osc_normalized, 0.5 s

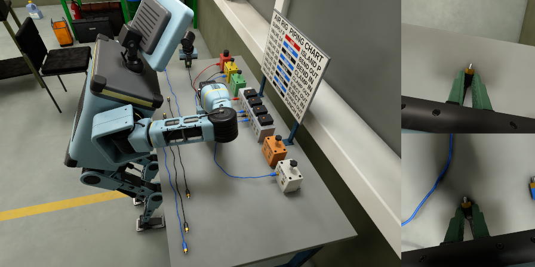R 421 -76 15, -1 -26 -97, -100 3 0, 15. L 429 506 15, 2 26 -97, 100 -8 0, 14. Base. Camera 191 -851 861, 16 66 -74, 97 -23 0

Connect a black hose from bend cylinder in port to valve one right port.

[-0.103, -0.001, 0.025, 0.000, 0.000, 0.000, 1.00, -0.107, 0.005, 0.033, 0.000, 0.000, 0.000, 1.00, 0.000, 0.000, 0.000]
